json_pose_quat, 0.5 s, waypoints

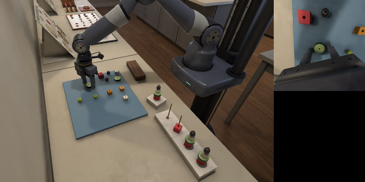R 622 -154 29, 0 0 -100, -48 88 0, 53. Base. Camera 714 554 590, -35 -66 -66, -90 43 5
{"arm": {"position": [0.622, -0.154, 0.029], "rotation": [0.000, 0.246, -0.969, 0.000], "gripper": 0.053}, "base": [0.000, 0.000, 0.000]}

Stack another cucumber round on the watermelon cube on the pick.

{"arm": {"position": [0.623, -0.153, 0.021], "rotation": [0.001, 0.245, -0.970, 0.001]}, "base": [0.000, 0.000, 0.001]}
